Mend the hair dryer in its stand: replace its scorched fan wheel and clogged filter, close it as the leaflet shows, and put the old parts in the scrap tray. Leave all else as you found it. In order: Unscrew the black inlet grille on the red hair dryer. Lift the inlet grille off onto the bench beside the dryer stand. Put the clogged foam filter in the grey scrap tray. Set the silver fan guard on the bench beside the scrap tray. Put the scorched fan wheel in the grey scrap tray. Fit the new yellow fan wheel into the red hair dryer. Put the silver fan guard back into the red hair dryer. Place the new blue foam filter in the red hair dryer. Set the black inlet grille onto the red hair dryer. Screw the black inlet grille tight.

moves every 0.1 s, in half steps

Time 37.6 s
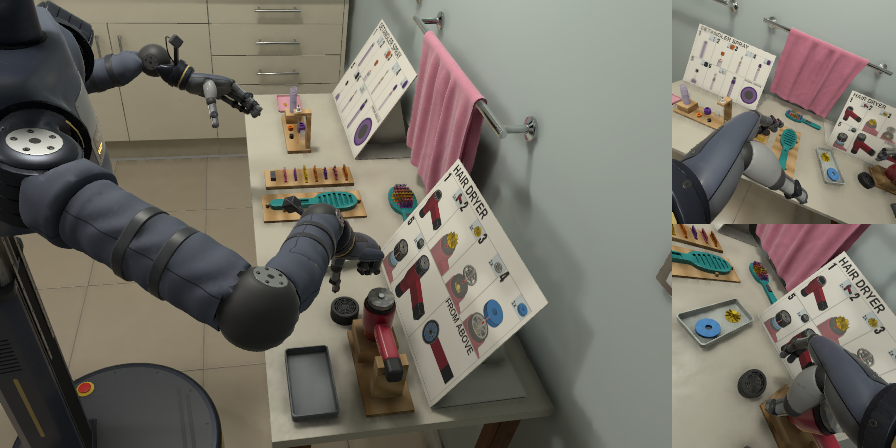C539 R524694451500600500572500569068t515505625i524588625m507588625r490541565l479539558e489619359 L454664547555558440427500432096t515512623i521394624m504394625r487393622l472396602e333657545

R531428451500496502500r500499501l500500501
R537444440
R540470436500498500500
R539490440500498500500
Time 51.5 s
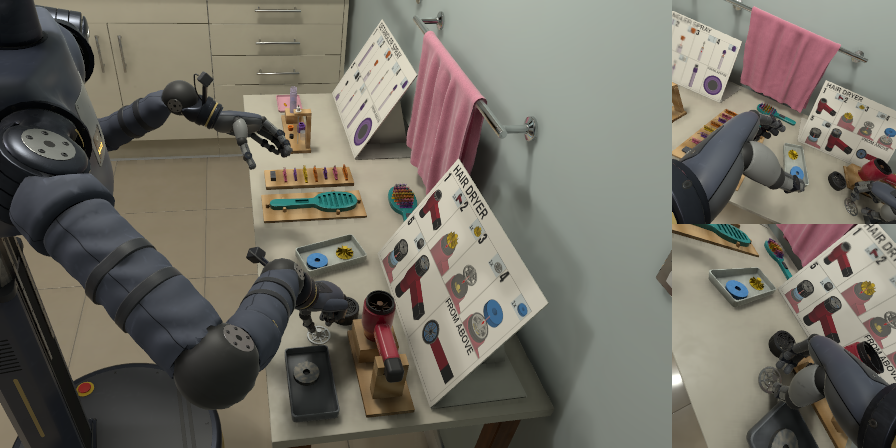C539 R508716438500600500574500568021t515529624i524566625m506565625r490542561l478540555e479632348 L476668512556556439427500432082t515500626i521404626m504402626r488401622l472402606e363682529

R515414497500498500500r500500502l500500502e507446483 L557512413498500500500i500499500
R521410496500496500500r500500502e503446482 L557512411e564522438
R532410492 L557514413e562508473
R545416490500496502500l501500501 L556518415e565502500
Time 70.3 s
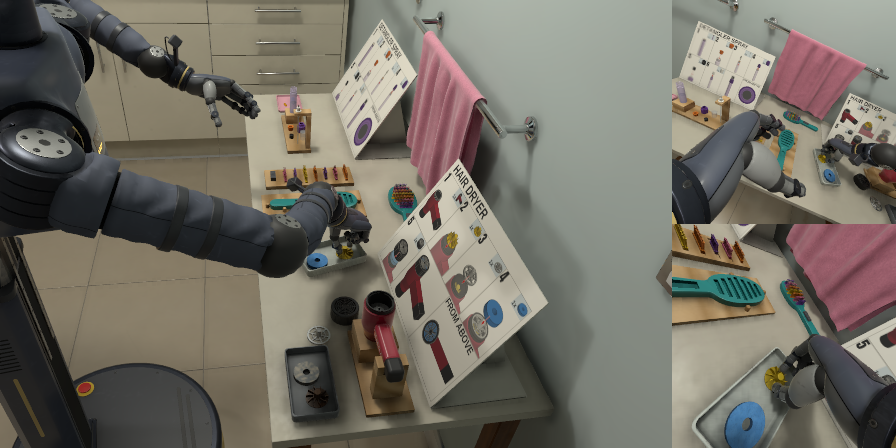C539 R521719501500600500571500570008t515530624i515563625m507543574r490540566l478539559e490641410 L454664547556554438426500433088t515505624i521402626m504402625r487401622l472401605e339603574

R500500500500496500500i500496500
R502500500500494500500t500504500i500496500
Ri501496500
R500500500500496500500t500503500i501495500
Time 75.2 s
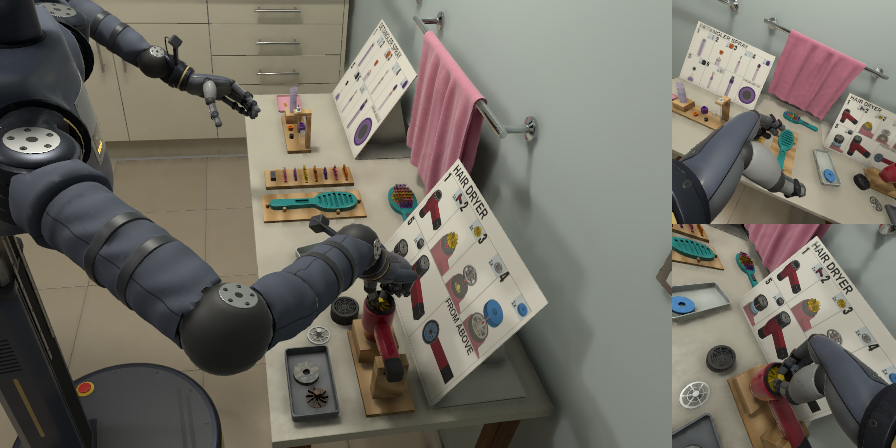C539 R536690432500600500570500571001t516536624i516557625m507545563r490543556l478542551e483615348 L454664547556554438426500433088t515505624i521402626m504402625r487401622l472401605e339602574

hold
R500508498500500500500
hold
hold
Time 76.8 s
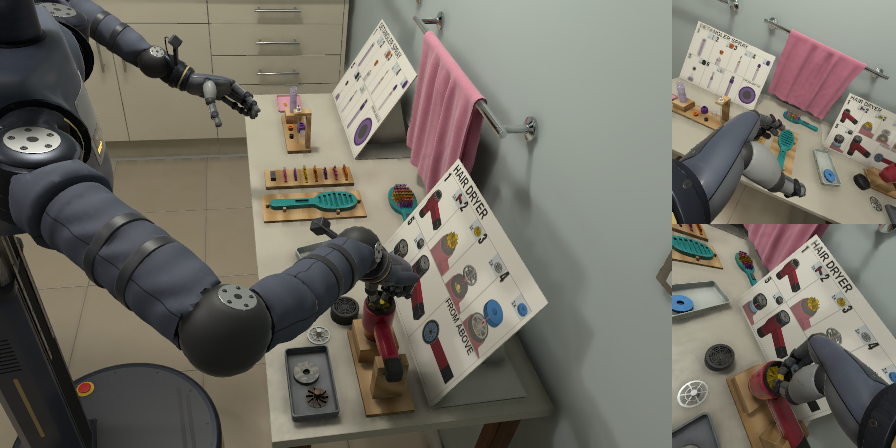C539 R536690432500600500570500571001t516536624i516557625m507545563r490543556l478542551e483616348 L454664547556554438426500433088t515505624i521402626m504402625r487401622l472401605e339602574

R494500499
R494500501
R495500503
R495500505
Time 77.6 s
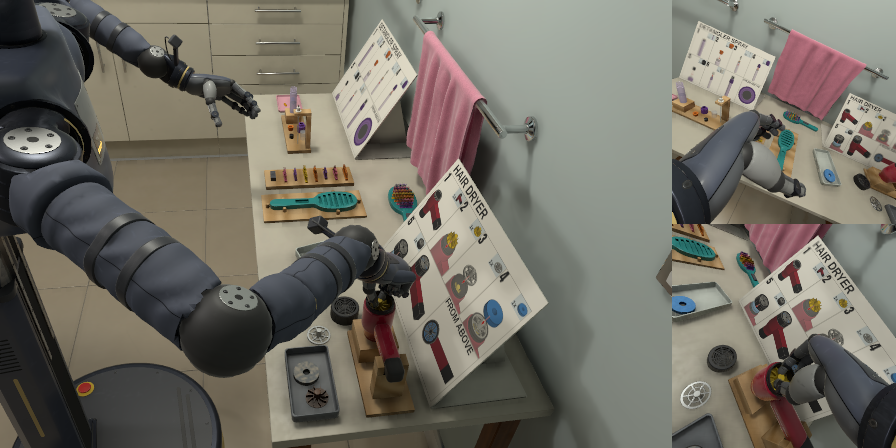C539 R535691432500600500570500571000t515536624i516557625m507545563r490543556l478542551e483616348 L454664547556554438426500433088t515505624i521402626m504402625r487401622l472401605e339602574

hold
hold
hold
hold
R500504500t503509497i501492497
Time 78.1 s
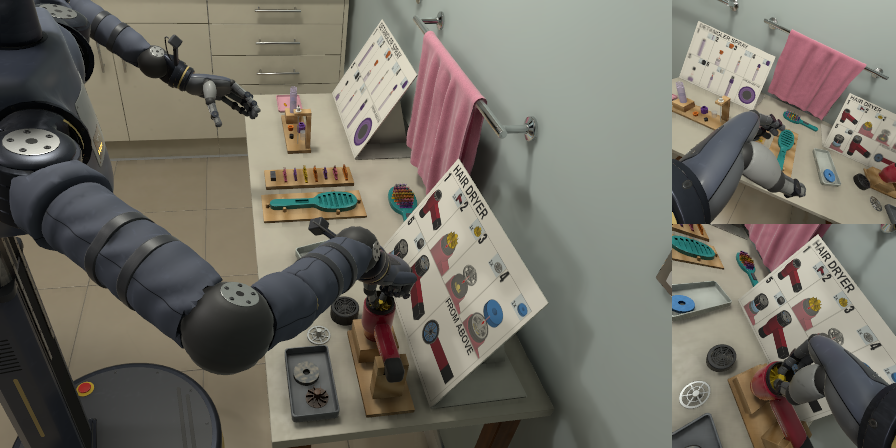C539 R535691432500600500570500571000t515536624i516557625m507545563r490543556l478542551e483615348 L454664547556554438426500433088t515505624i521402626m504402625r487401622l472401605e339603574

R500508500t502507498i500494498
R500508500t502505499i500495499m500500501
R500508500t501504499i500496499r500499501l501499501
Rt501504499i500497499m500499502r500499502
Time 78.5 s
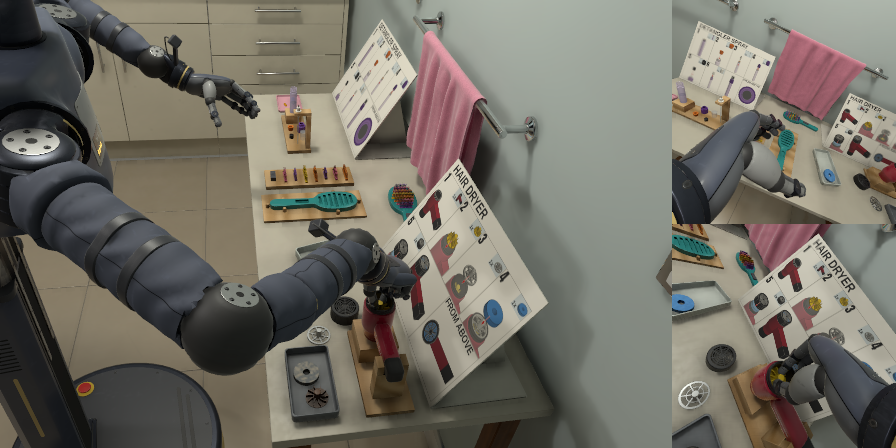C539 R536692432500600500570500571001t516535624i516557625m507545563r490543556l478542551e483616348 L454664547557554438426500433088t515505624i521402626m504402625r487401622l472401605e339603574

Rt501504499m499499503r500499503l501499502
R500506500t501503499i500498499m499499503l500499502
R498502500m500500503r500500502
R498496500m500500502l500500502
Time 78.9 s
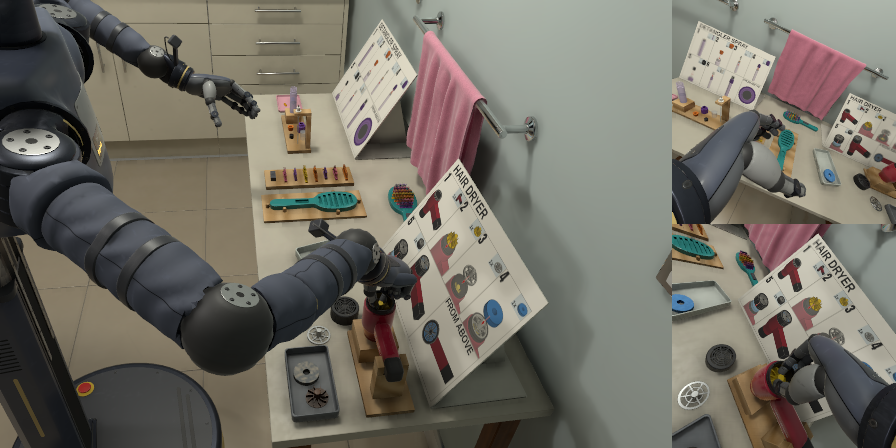C539 R536692432500600500570500571001t516535624i516558625m506544567r490542559l478540554e483616348 L454664547556554438426500433088t515505624i521402626m504402625r487401622l472401605e339603574

R500492500m500500502r500499502
R500486500
R500480500t500502499
R500474500i500498500m500500501
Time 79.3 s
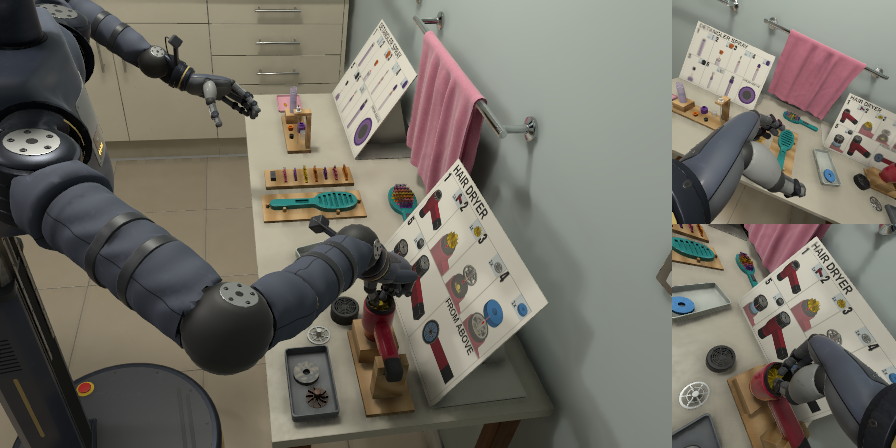C539 R536689432500600500570500571000t516537623i516556624m506544568r490541561l478540555e483615348 L454664547556554438426500433088t515505624i521402626m504402625r487401622l472401605e339603574

R500470500t499500500i500499500l501499501
R498480500t499499501i500500501m500500506r500499505l501499504
R500492500t499501501i500497501
Rt499502501
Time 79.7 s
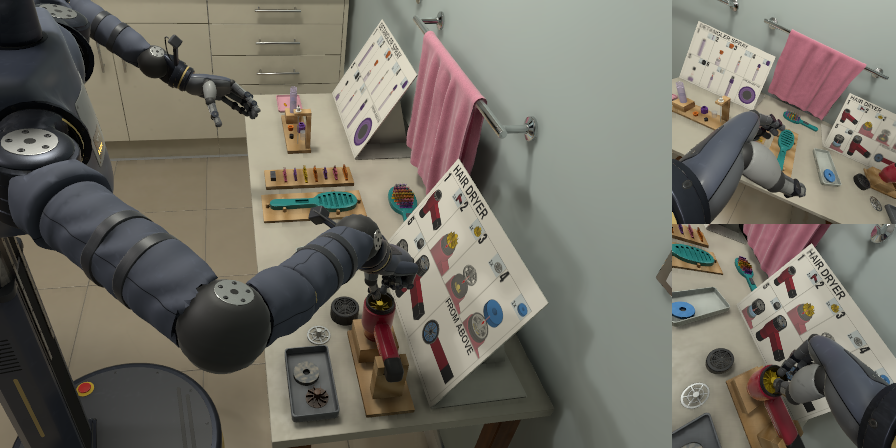C539 R535685432500600500570500571000t515536624i516556626m506544574r490540565l479539559e483613347 L454664547556554438426500433088t515505624i521402626m504402625r487401622l472401605e339603574

Rt500504501i501495500l500500501
Rt500503500
Rt500497501i500506501m500500504
Rt499481503i499520503m499503520
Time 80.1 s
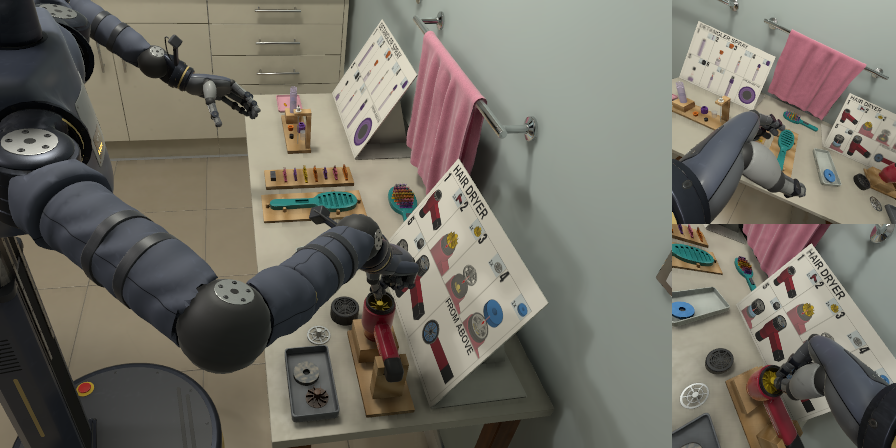C539 R536685432500600500570500571000t515539625i517551626m506544575r490540566l479539559e483613347 L454664547556554438426500433088t515505624i521402626m504402625r487401622l472401605e339603574

Rt500466502i503543502m498523542
Rt501460498i503547497m499554543
Rt501469496i505533496m501551526
Rt500481496i505515497m502533507
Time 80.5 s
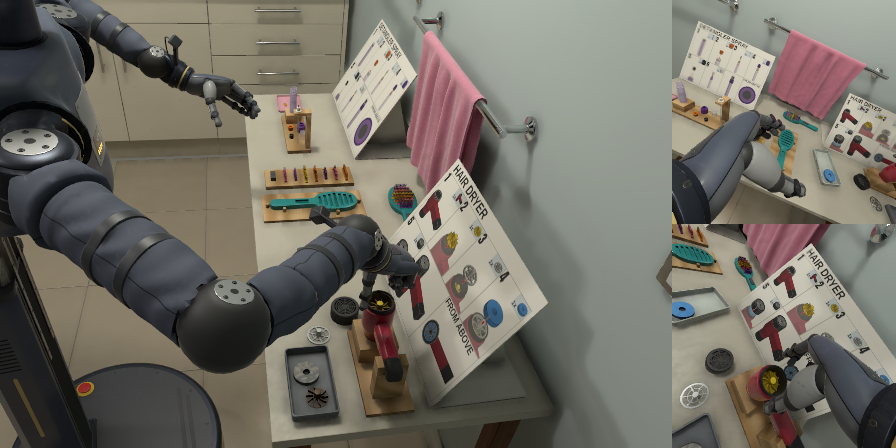C539 R536685432500600500570500571082t515497625i520598627m505590625r490540566l479539559e483613347 L454664547556554438426500433088t515505624i521402626m504402625r487401622l472401605e339603574

Ri504508498m501516500
hold
R498498502t500504501i501497500m500495499
R485490503t500511501i500488501m500489500
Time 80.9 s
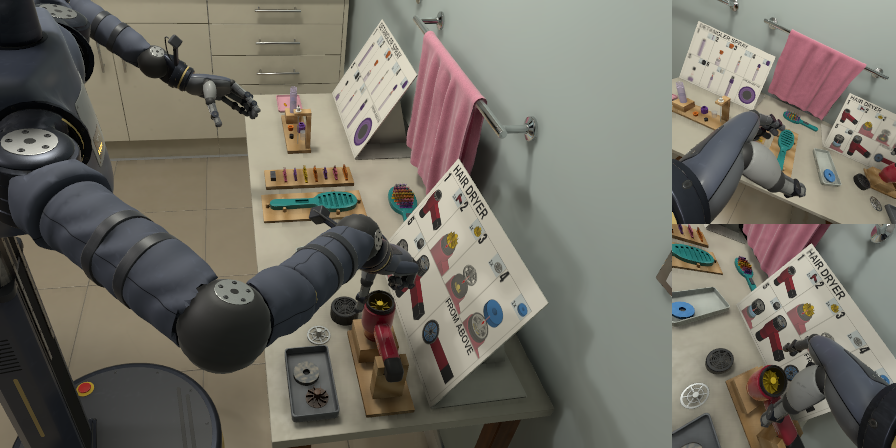C539 R536685432500600500570500571096t515489623i524604625m506605625r490540566l479539559e483613347 L454664547556554438426500433088t515505624i521402626m504402625r487401622l472401605e339603574

R470482507t500513501m500488500
R447486513t500512500i500493499m500488500
R428500517t500511500i500493499m500488500
R421526518t500512500i500491499m500488500
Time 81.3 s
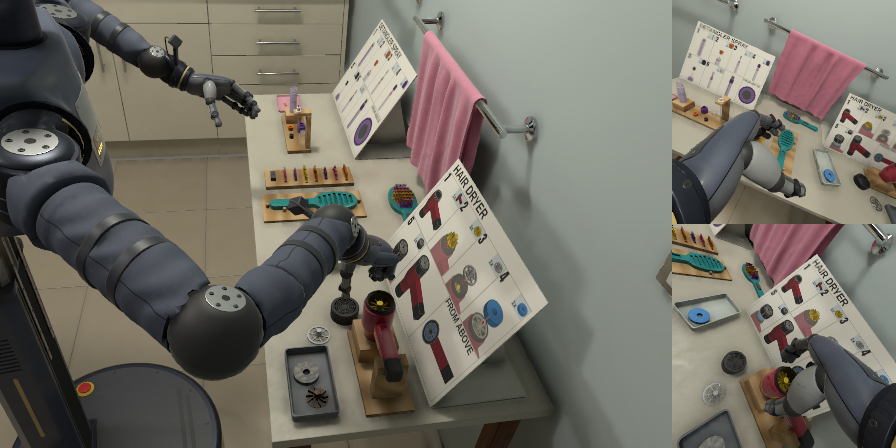C539 R524683435500600500570500571067t515506625i524589626m506586625r490540566l479539559e481613344 L454664547556554438426500433088t515505624i521402626m504402625r487401622l472401605e339603574

R426548517t500511500i500490500m500488500e498522502
R438568515t500510500i500488500m500488500
R453578512t500509500i500488500m500488500
R468580508t500509500i500488500m500490500
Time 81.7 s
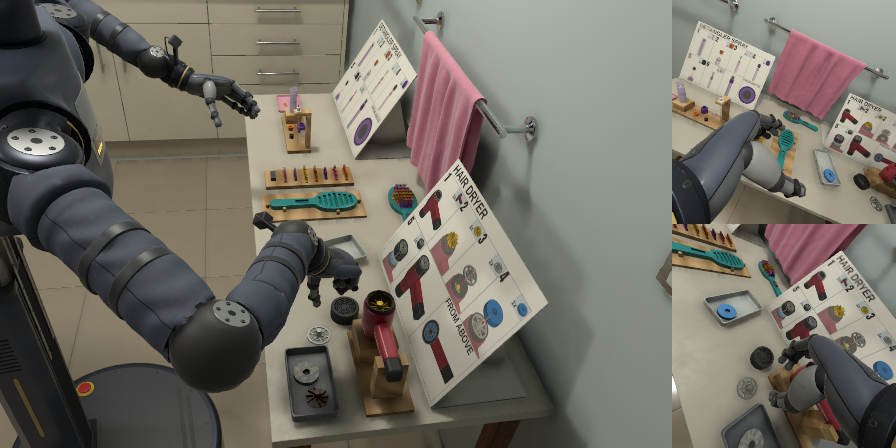C539 R511696438500600500570500571039t515519625i523575626m506571625r490540566l479539559e480621346 L454664547556554438426500433088t515505624i521402626m504402625r487401622l472401605e339602574

R483574503t500510500m500495500
R491562503t500504500i500495500m500497500
R496548499t500505500i500496500
R498528500t500505499i500496499m500497499
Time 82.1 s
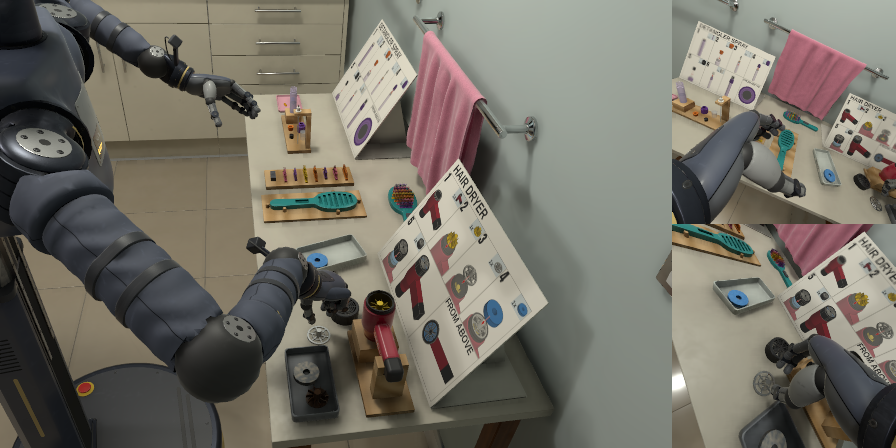C539 R508710439500600500570500571023t515527625i524566626m506565625r490540566l479539559e480629348 L454664547556554438426500433088t515505624i521402626m504402625r487401622l472401605e339602574

Rt500503500i500498500m501500500
hold
Rt500499500m500501500
R500502498
R502518498
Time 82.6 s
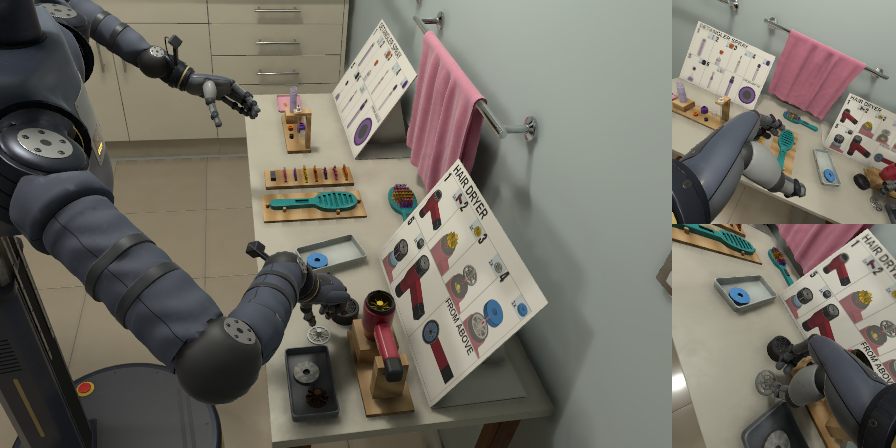C539 R508712439500600500570500571020t515530624i524564626m506564625r490540566l479539559e480630348 L454664547556554438426500433088t515505624i521402626m504402625r487401622l472401605e339602574

R503536496e503512509
R500540498
R500534500
R500528500
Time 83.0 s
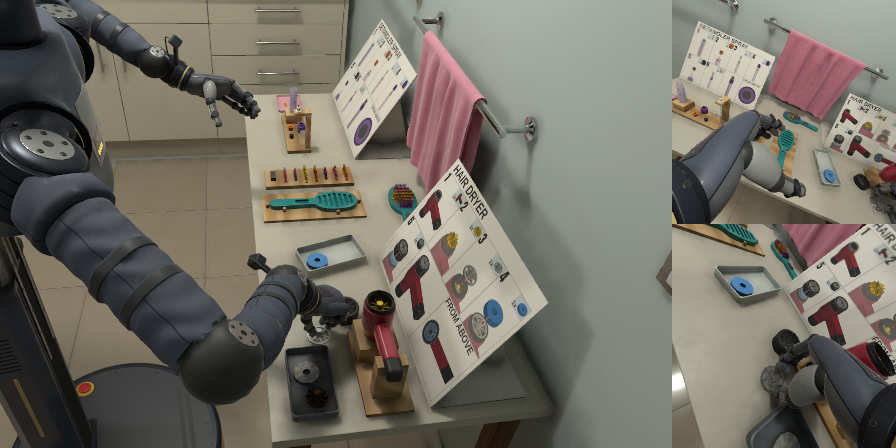C539 R509720438500600500570500571020t515529624i524564626m506564625r490540566l479539559e480633350 L454664547556554438426500433088t515505624i521402626m504402625r487401622l472401605e339603574

R500518500
R500508500
hold
hold
Rt500504500i500495500m500496500
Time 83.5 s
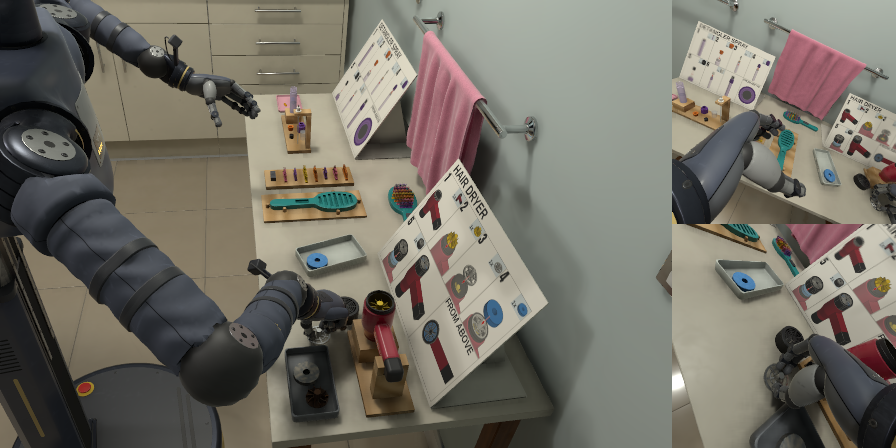C539 R509722438500600500570500571020t515529624i524564626m506564625r490540566l479539559e480635351 L454664547556554438426500433088t515505624i521402626m504402625r487401622l472401605e339603574

R500500500500504500500t500505500i500494500
Rt500505500i500494500m500496500
R500500500500504500500t500504500i500494500m500496500
R500500500500504500500t500504500i500494499m500496500
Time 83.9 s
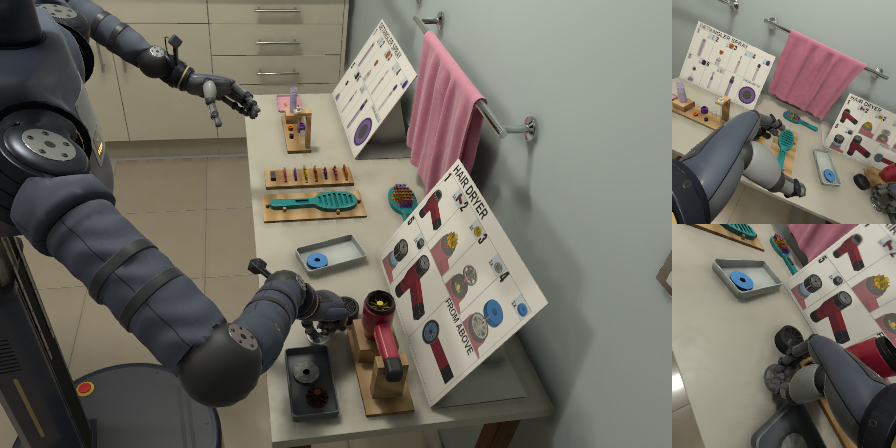C539 R509722438500600500572500570010t515534624i524558626m506560625r490540566l479539559e480635351 L454664547556554438426500433088t515505624i521402626m504402625r487401622l472401605e339603574

R500500500500504500500t500502500m500495500
R500500498500506500500t500499500i500499499m500495500
R500500498500506500500m500495500
R500500500500504500500t501507498i499498499m500500499
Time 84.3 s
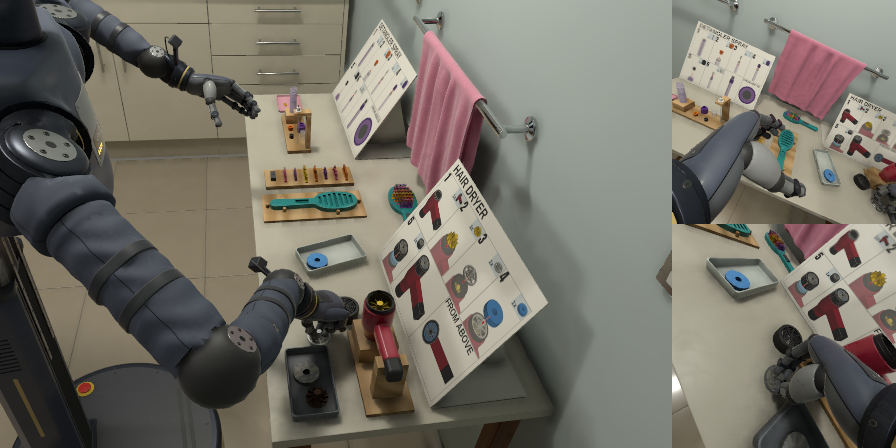C539 R509722438500600500575500566006t515533625i524555625m506554626r490540566l479539559e479636351 L454664547556554438426500433088t515505624i521402626m504402625r487401622l472401605e339603574

R500500500500504500500t501513496i499495499m500499498r500500498l500500498
R500500500500504500500t501511497i499496499r500500497
R500498500500504500500i499494498m500497498r500500497l501500497
R500496500500504500500m500496498r500500497
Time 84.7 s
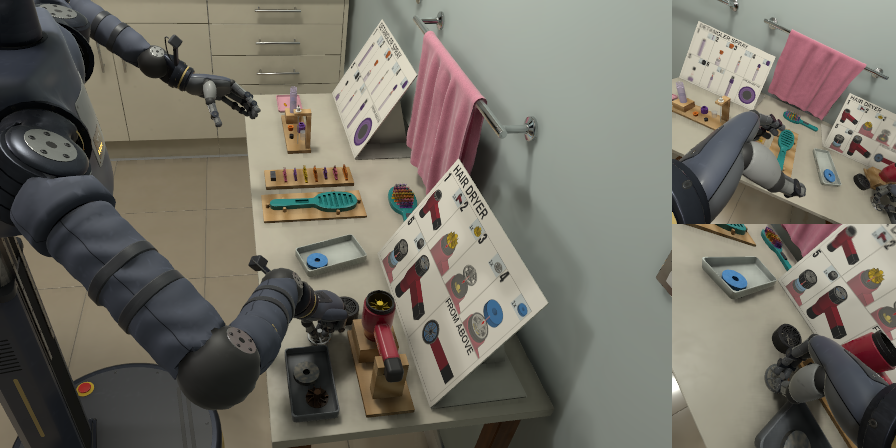C539 R509722438500600500577500564003t515537624i524555625m506556625r490540563l479539557e479636351 L454664547556554438426500433088t515505624i521402626m504402625r487401622l472401605e339603574

R500492500500504500500r500500497l501501498
R500476500r500500497l500500498
R500454500
R502432498500498500500r500500497l500500498
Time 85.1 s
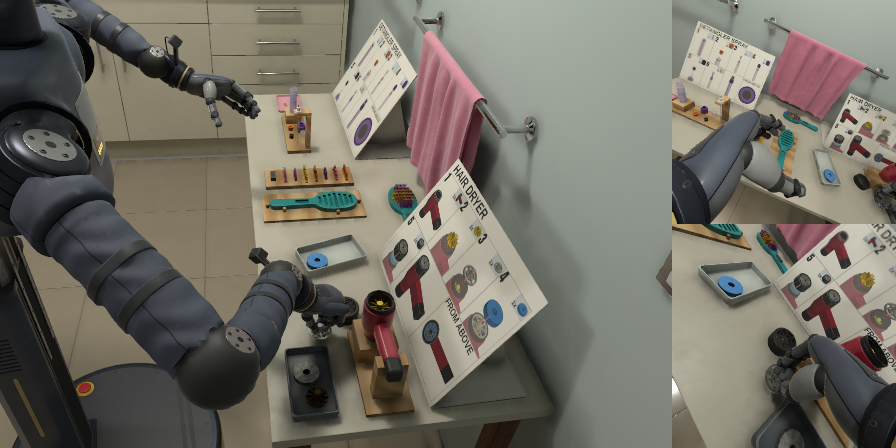C539 R509718438500600500578500563003t515537624i524554625m507556625r490540560l479540555e479634350 L454664547556554438426500433088t515505624i521402626m504402625r487401622l472401605e339603574

R505416497500496500500e506450481
R509404497500494500500t501509497r500501498l500501498e506442481
R517402497500492500500e503442482
R530404493500492500500t501511497i498494498m499496498l500501498
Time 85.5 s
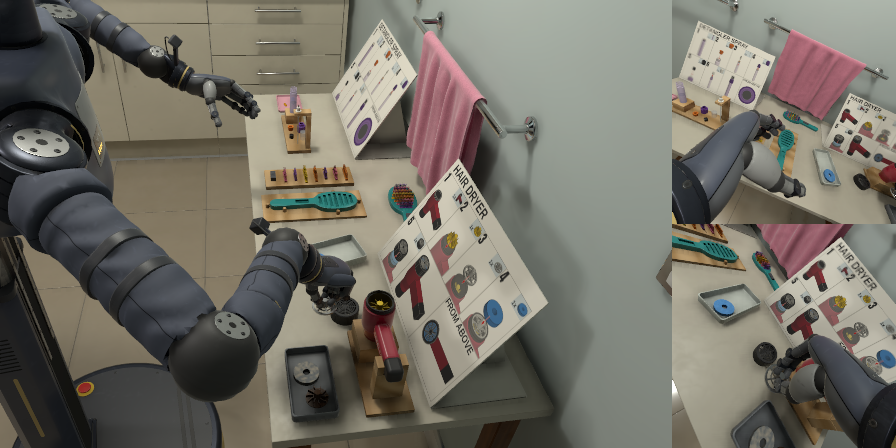C539 R510699438500600500576500565003t515537624i524554625m507556625r491540558l479540552e480623345 L454664547556554438426500433088t515505624i521402626m504402625r487401622l472401605e339603574

R541410489500494500500t501509497r499501499
R557430488500494502500t501508498i498495498m500496499l500501499
R570454484500494502500r500501499
R574480485500494500500r500502499 L500500500
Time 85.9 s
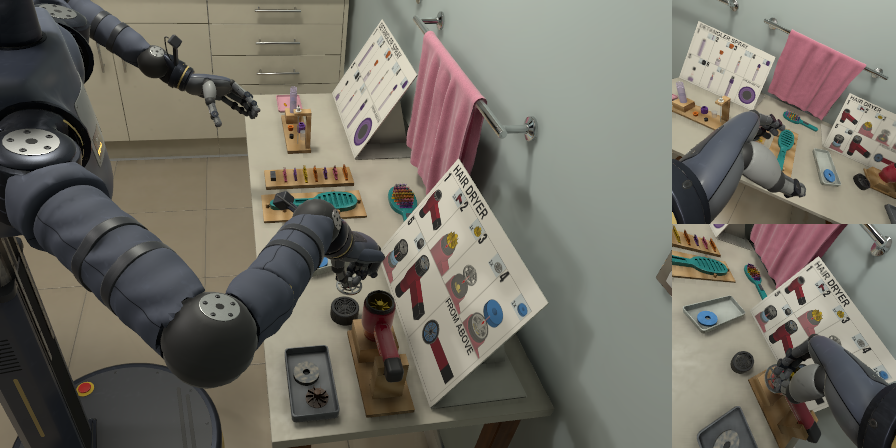C539 R523681435500600500572500569003t515537624i524554625m506555625r490541557l478542551e480614343 L454664547557554438426500433088t515505624i521402626m504402625r487401622l472401605e339603574

R568502486500496500500t502510497i499494498
R555514488500498500500t502511497i499493498m499495498
R539516489t502512496i498493497m499495497
R519510493
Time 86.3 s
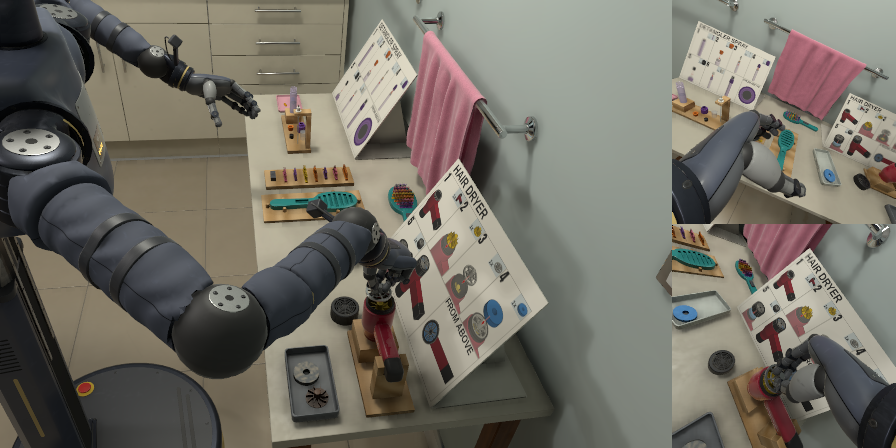C539 R535683432499600500570500571002t515537624i524554625m506555625r490543556l478542551e482614346 L454664547556554438426500433088t515505624i521402626m504402625r487401622l472401605e339603574

Rt502510497i498494498m500496498
R500500500500498498500t501508498i499494498m500497499
R500500500
hold
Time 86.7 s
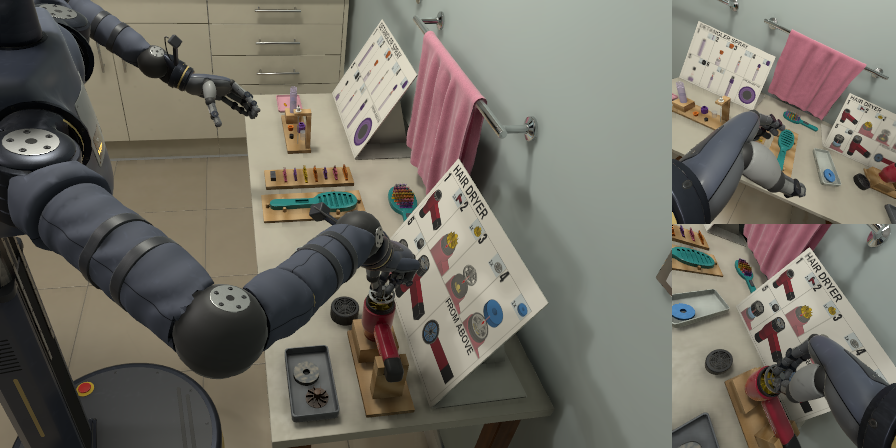C539 R536683432500600500570500572003t515537624i524554625m506555625r490543556l478542551e482614346 L454664547556554438426500433088t515505624i521402626m504402625r487401622l472401605e339603574

hold
R498508498502502498500
R497516495505502495500
R497516495505500495500
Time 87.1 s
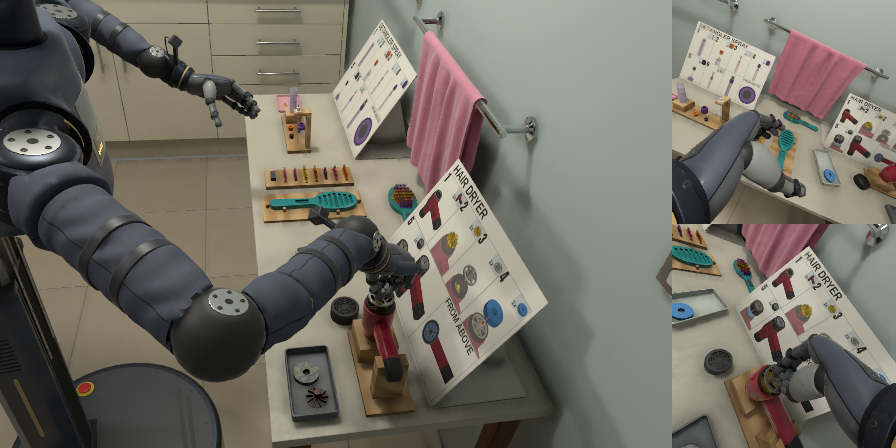C539 R536685432502600502570497571003t515537625i524554625m506555625r490543556l478542551e481615345 L454664547556554438426500433088t515505624i521402626m504402625r487401622l472401605e339603574

R496512497503498496500
R498506498e498496498
R498504498
R498502502
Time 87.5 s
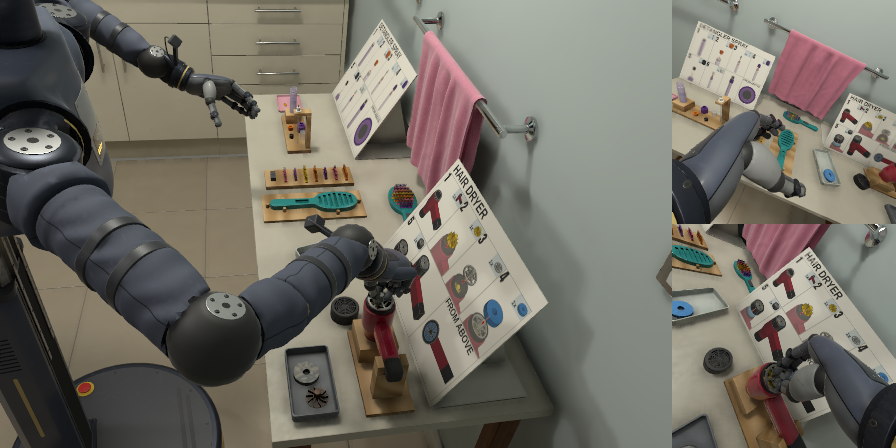C539 R535686431504600503570495572003t515537624i524554625m506556625r490543556l478542551e480615344 L454664547556554438426500433088t515505624i521402626m504402625r487401622l472401605e339602574

R497504504
R501504506
R503504505
R506504503t503510497i498493498m500495498
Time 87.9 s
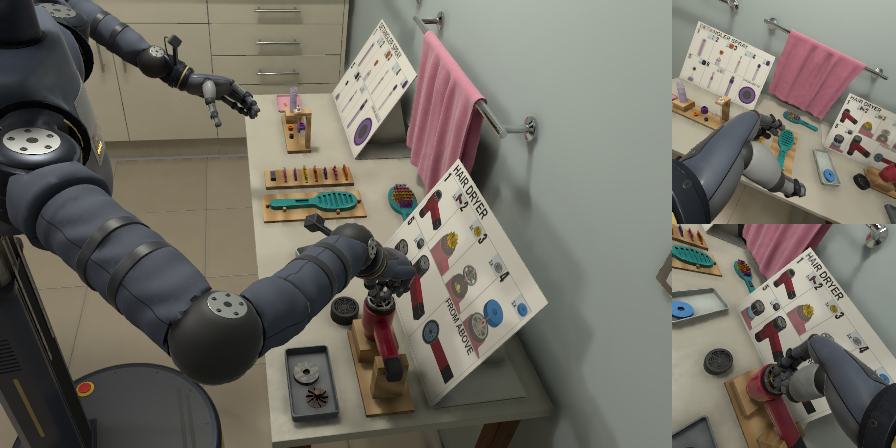C539 R535687432503600503570495572003t514537624i524554625m506556625r490543556l478542551e481616345 L454664547556554438426500433088t515505624i521402626m504402625r487401622l472401605e339602574

R506502501t502508497i498494498m500496498
R507502497t502510497m500495498
R505502493t503512496i498494497m500495497
R501502492i498493497
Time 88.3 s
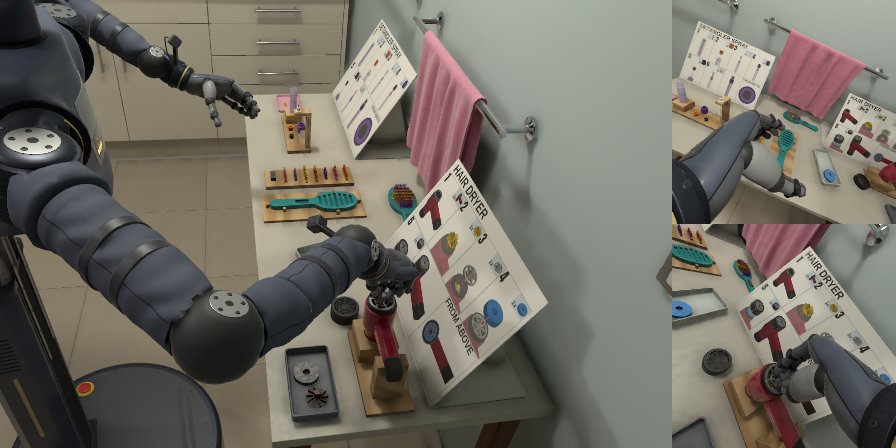C539 R536687432503600503570495572002t514537624i524553625m506555625r490543556l478542551e481616345 L454664547556554438426500433088t515505624i521402626m504402625r487401622l472401605e339602574

R497502493
R495502495
R494502497
R498504500500502500500
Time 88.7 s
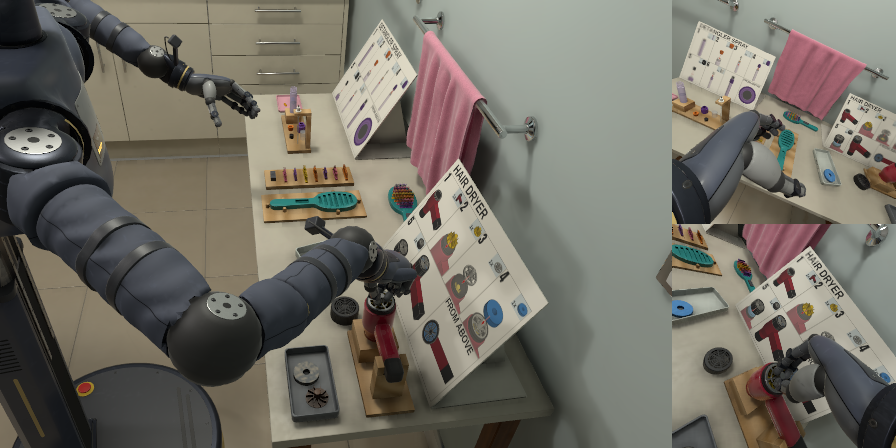C539 R535687431504600503570495572002t515537624i524554625m506556625r490543556l478542551e481616345 L454664547556554438426500433088t515505624i521402626m504402625r487401622l472401605e339602574

R502506502
hold
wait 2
Rt502508497i499494497m500496498
R500504500500502500500t501503499i499498499m500499499
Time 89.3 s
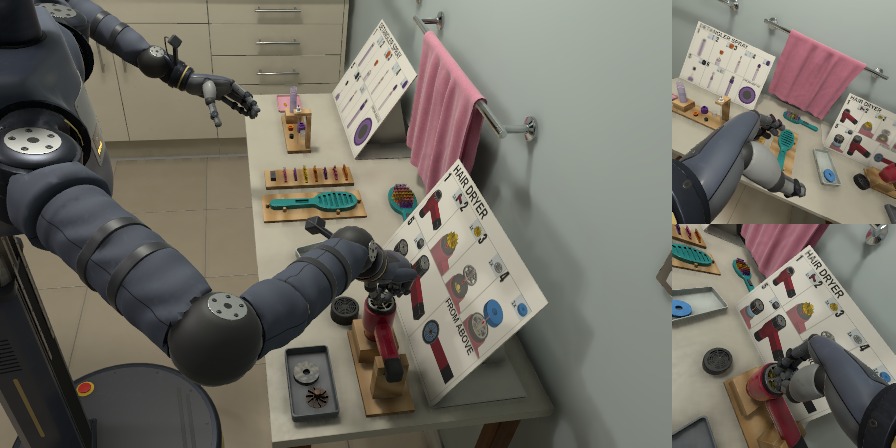C539 R536688432504600503570495571002t515537624i524554625m506556625r490543556l478542551e481616345 L454664547556554438426500433088t515505624i521402626m504402625r487401622l472401605e339602574

R500504500500504500500t500499500i500501500m500501500
R500502500500506500500t500498500i500502500m500502500
R500502500502506500500t500496500i500503500m500503500
R500500500t500495500i500504500m500504500
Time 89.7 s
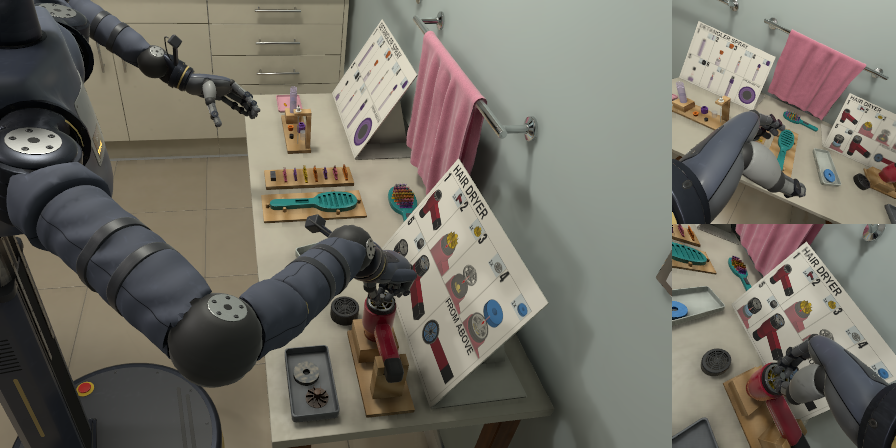C539 R536688432504600504573495568006t514536624i524556625m506558625r490543556l478542551e481617345 L454664547556554438426500433088t515505624i521402626m504402625r487401622l472401605e339602574

R502492502495496503500t501486500i501513500m500512500r500500503l500498504
R501484504493490507500t501476500i499518500m500519500r500499504l500499503
R501474504495492505500t501478500i499520500m500519500r500498507l501498506
R502468500t500488500i499514500r500499504l501499504
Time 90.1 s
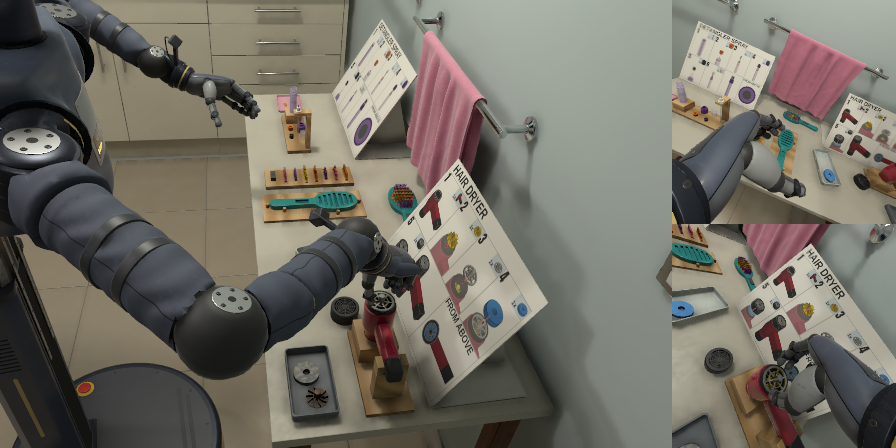C539 R536685432500600500570500571047t515514624i524575625m506577625r490541561l478540555e482615346 L454664547556554438426500433088t515505624i521402626m504402625r487401622l472401605e339602574

R500470500t500497500r500501503l500500503
R500478500r500500502l500500502
R500490500
R500498500
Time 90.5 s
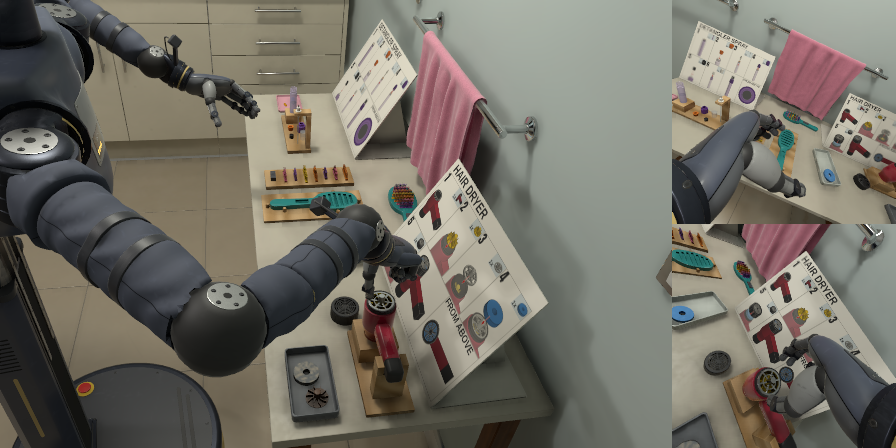C539 R536680432500600500570500571056t515511624i523582625m506582625r490541564l478539559e482613346 L454664547556554438426500433088t515505624i521402626m504402625r487401622l472401605e339602574

Rr500499501l501500501
hold
R498498502t500502500r500499501
R492492513t500506500i500497500m500498500l500500499
R484488530500496500500t500501500i501500500m501500500r500500501l500500501
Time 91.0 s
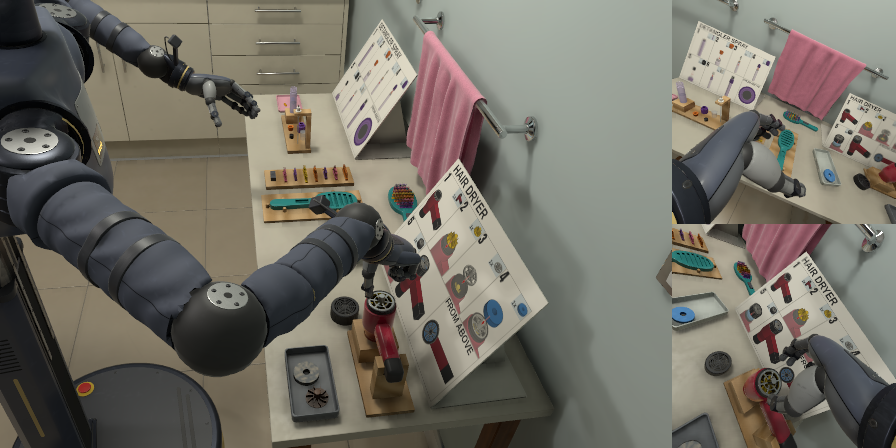C539 R536680432500600500570500571055t515512624i523582625m506582625r490540566l479539559e482613346 L454664547556554438426500433088t515505624i521402626m504402625r487401622l472401605e339602574

R476502553500490500500i500499500m500499500l500500501e521498528
R467520571500488500500e529506542
R459536582500486500500
R456546584500484500500
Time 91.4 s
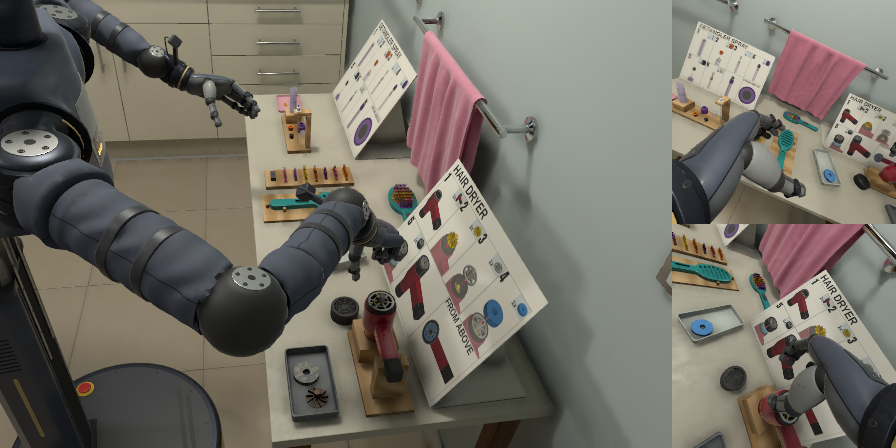C539 R529681445500600500565500576053t515513624i524581625m506581625r490540566l479539560e487615354 L454664547556554438426500433088t515505624i521402626m504402625r487401622l472401605e339603574

R459550582500482500500
R459550582500482500500l500500499
R459552582500484500500e522532569
R459554582500484500500
